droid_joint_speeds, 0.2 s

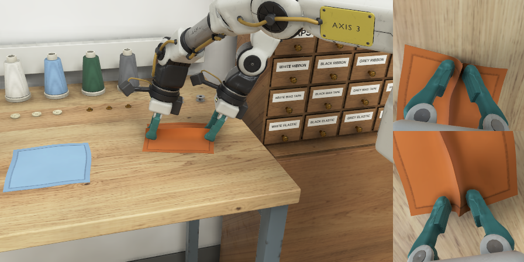R joints -13 58 7 98 -9 1 -6, 515 -5 17, 35 21 -91, 50 -86 0, 20. L joints -6 82 20 46 -42 47 -115, 631 63 16, 23 13 -96, 50 -87 0, 11. Torso joints 760. Camera 130 801 489, 41 -78 -47, -88 -48 3

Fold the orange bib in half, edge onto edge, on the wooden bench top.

[0.00, -0.02, 0.00, 0.02, 0.00, 0.00, 0.00, 0.72, 0.01, -0.01, 0.02, 0.00, 0.01, 0.02, -0.02, 0.76, 0.000]
